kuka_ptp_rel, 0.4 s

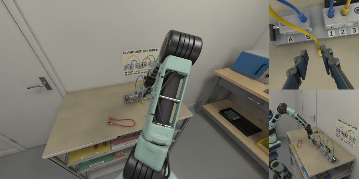R joints 67 33 22 108 3 24 -38, 432 -379 963, 35 -7 -93, -27 -96 -3, 32. Torso joints 405. Base. Head -40 39. Camera -14 80 1553, 60 -50 -63, -64 -77 0

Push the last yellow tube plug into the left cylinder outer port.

PTP_REL {A1 3.98, A2 8.97, A3 2.94, A4 -10.88, A5 -0.18, A6 11.94, A7 -7.37}
